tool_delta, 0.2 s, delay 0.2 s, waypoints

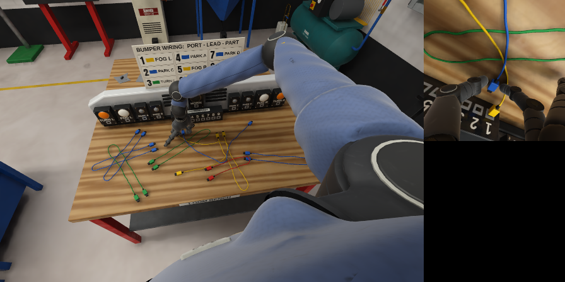R -169 867 714, -6 97 24, -82 9 -56, 76, tips 0 -24 177, 15 126 155, -15 22 178. Base. Head -30 53. Camera 1749, 0 80 60, 100 0 0

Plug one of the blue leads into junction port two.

R500500501499500498488t500508500i500500500m500492501
